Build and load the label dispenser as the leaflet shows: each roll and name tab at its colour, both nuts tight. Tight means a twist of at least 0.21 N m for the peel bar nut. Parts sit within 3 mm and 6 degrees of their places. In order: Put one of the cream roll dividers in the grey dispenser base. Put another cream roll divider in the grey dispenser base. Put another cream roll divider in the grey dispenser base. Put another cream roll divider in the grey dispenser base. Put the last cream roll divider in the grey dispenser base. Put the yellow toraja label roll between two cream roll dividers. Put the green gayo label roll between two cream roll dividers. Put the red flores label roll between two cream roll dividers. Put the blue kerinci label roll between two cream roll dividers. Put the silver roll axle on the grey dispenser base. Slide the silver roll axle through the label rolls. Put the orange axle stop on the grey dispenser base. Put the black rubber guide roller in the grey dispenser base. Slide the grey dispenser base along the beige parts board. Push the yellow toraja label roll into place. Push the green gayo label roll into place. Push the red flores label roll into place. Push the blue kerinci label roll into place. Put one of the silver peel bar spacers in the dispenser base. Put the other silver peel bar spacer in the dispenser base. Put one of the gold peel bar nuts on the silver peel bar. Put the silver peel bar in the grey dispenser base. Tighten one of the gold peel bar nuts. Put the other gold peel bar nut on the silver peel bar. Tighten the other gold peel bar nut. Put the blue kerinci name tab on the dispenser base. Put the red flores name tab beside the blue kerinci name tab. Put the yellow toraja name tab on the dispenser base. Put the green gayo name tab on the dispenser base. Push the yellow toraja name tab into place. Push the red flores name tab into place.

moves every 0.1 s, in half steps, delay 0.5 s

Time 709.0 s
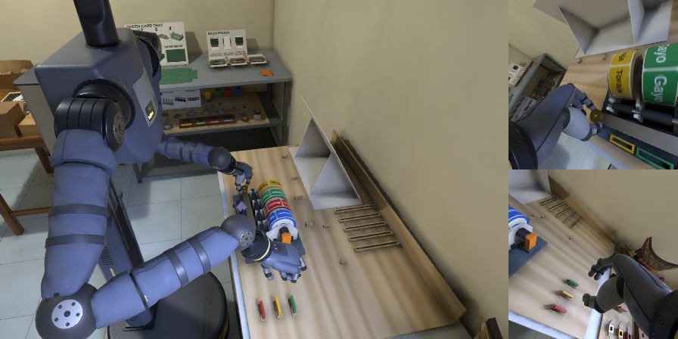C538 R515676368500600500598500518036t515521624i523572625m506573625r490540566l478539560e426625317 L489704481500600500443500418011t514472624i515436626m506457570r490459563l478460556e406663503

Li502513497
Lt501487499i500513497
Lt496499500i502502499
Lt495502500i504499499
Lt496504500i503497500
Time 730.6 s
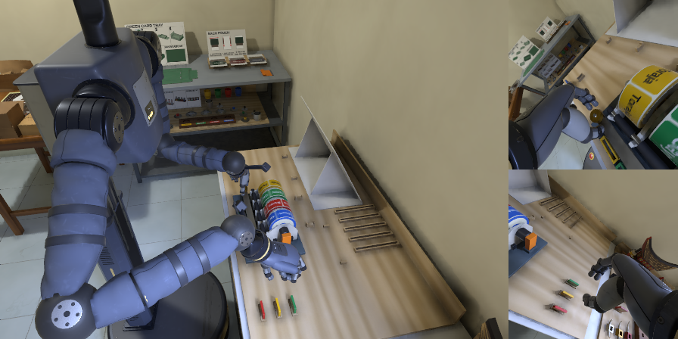C538 R515676368500600500598500518036t515521624i523572625m506573625r490540566l478539560e426625317 L489704481500600499492499400040t515481624i524426626m506426626r490460566l478461560e417664494

Lt500496500i500507500m500506500
Lt500499500i500502499m500506499
Lt500501500m500506499
Lt501492498i499506498m500503498
Lt502478494i498512497m500508496r500499498l501500498
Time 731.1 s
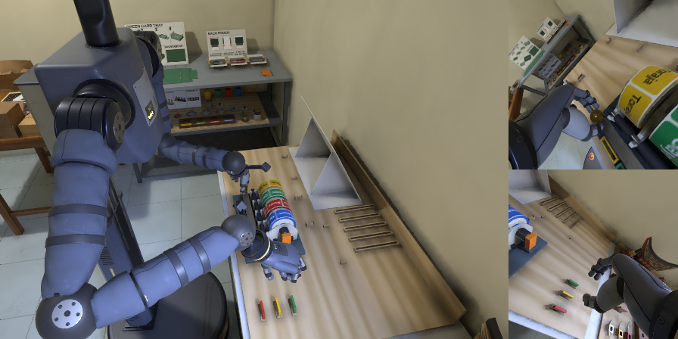C538 R515677368500600500598500518036t515521624i523572625m506573625r490540566l478539560e426625317 L489704481500600500492500400025t515475624i524435626m506434626r490460566l478461560e417664495

Lt503474491i498514496m500510495r500500497
Ll501500497
Lt503475491i497515495m499511495r500500497
Lt503474491i496516495m499512495r500500497l500500498
Lt503471489i496517494m499513494l500500498
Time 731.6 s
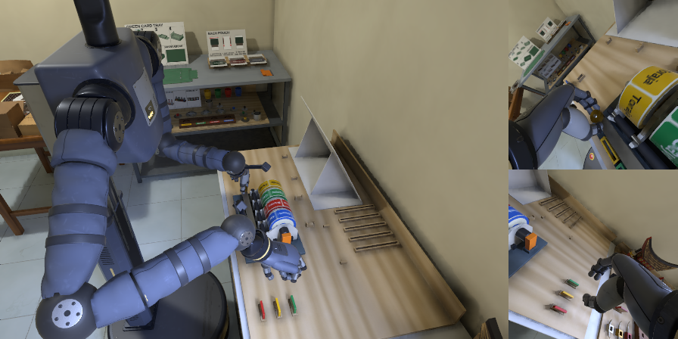C538 R515676369500600500598500518036t515521624i523572625m506573625r490540566l478539560e426625317 L489704481500600500492500400020t515474624i524438625m506439625r490460566l478461559e418664496

Lt504470489m499513494r500500497l500500498
Lt504469488i497518493m499514493l500499498
L500500500500504500500t504468487r500499497l500499498
L502500499500508500500i497519493l500499498
L500500500500508500500t505467486r500499498l500499498
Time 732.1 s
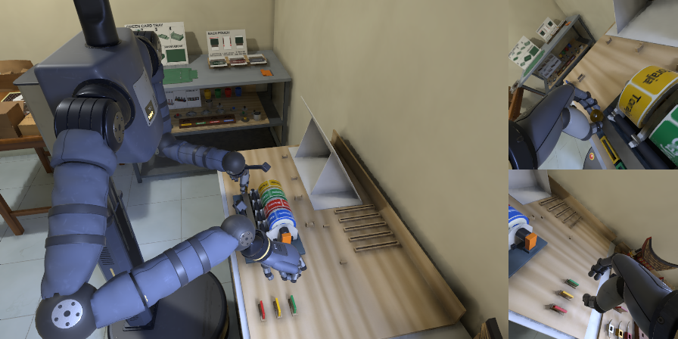C538 R515676368500600500598500518036t515521624i523572625m506573625r490540566l478539560e426625317 L489704481500600500492500400018t515472624i524438626m506440625r490460561l479460555e418664496

L500500500500508500500r500499498
L500500500500510500500i497520492l500499499
L501500502500510500500
L501500502498510501500t503467486r500498499
L502500499500510500500
L502500499500510500500
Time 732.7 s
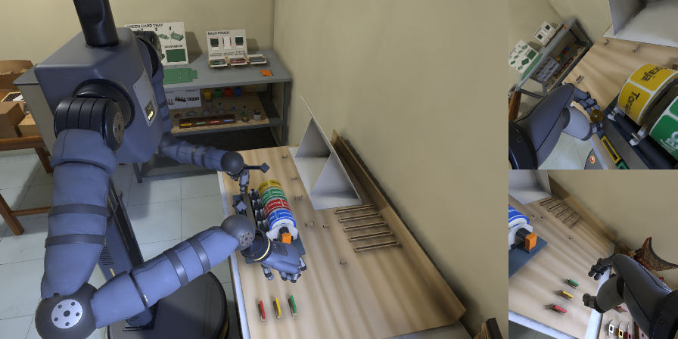C538 R515676368500600500598500518036t515521624i523572625m506573625r490540566l478539560e426625317 L489704481500600500487500401018t515471624i524438626m505440625r490459557l478459552e417664497

L501500502500510500500
L501500502500510500500
L500500500500510500500
L500500500500510500500
L500500500498510501500
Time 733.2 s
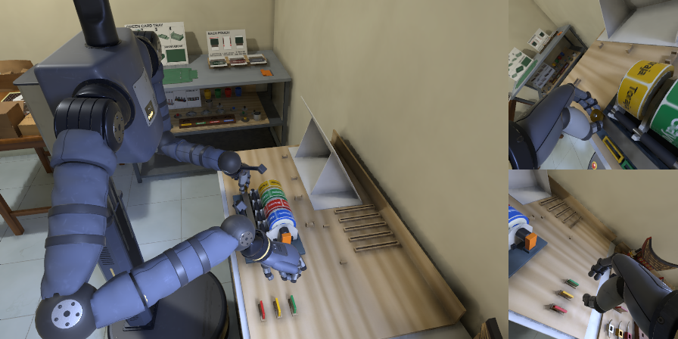C538 R515676368500600500598500518036t515521624i523572625m506573625r490540566l478539560e426625317 L489704481500600500478500402017t516472624i525438626m505441625r490457556l478458551e416664499

L500500500498510501500
L500500500500510500500t501467486m500512494
L500500500500510500500
L500500500500510500500
L500500500500510500500
